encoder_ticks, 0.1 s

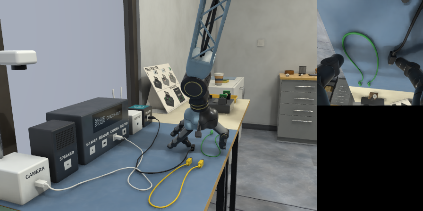R joints -14 51 -38 121 2 18 -3, 540 -286 32, -14 -45 -88, 98 -21 -4, 102, tips 0 -64 176, 30 122 159, 0 61 178, -30 124 157. Torso joints 505. Camera 603 678 382, 11 -97 -21, -99 -11 -1
1884,2623,1611,3423,2075,2252,2009,102,0,-64,176,30,122,159,0,61,178,-30,124,157,505

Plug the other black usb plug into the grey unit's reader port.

1882,2618,1609,3430,2074,2249,2009,102,0,-64,176,30,126,156,0,61,178,-30,125,158,505
